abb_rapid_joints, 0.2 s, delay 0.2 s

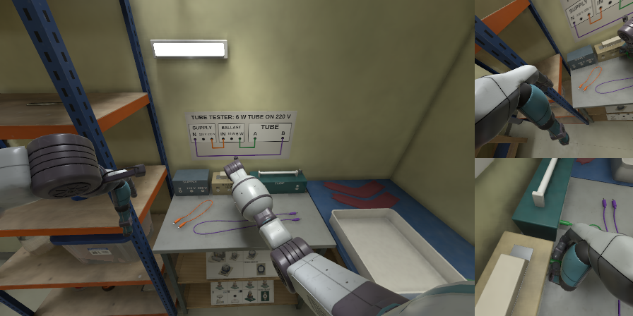R joints 50 13 -7 66 -6 -93 127, 860 -381 34, 51 17 -84, -41 -81 -41, 0, tips 22 43 133, 28 69 136, 9 55 79. L joints 110 48 -94 129 58 -83 83, 594 93 362, 0 0 -100, -100 0 0, 119, tips 21 14 152, 30 -130 154, 6 -130 154. Torso joints 541. Base. Head -25 31. Camera 146 -37 743, 78 -36 -51, -42 -91 0
T_ROB_R: MoveAbsJ [50.5,12.8,-7.4,65.6,-6.1,-92.6,127.1], vmax, fine, tool0;
T_ROB_R: g_MoveTo 0.0;
T_ROB_R: Set_thumb [22.1,43.5,132.9];
T_ROB_R: Set_index [28.2,68.7,136.3];
T_ROB_R: Set_middle [9.0,55.3,79.0];
T_ROB_L: MoveAbsJ [110.0,48.1,-93.5,128.9,57.9,-83.0,83.4], vmax, fine, tool0;
T_ROB_L: g_MoveTo 119.0;
T_ROB_L: Set_thumb [21.4,13.5,151.9];
T_ROB_L: Set_index [29.9,-129.6,153.6];
T_ROB_L: Set_middle [5.8,-130.1,154.5];
Set_torso [541.2];
Set_base [0.0,0.0,0.0];
Set_head [-24.6,31.0];

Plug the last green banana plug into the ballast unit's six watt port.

T_ROB_R: MoveAbsJ [50.4,12.9,-7.4,65.8,-6.1,-92.7,127.1], vmax, fine, tool0;
T_ROB_R: Set_thumb [22.2,42.4,133.0];
T_ROB_R: Set_index [27.9,70.2,136.3];
T_ROB_R: Set_middle [9.0,55.3,79.7];
Set_base [-0.1,0.0,0.0];
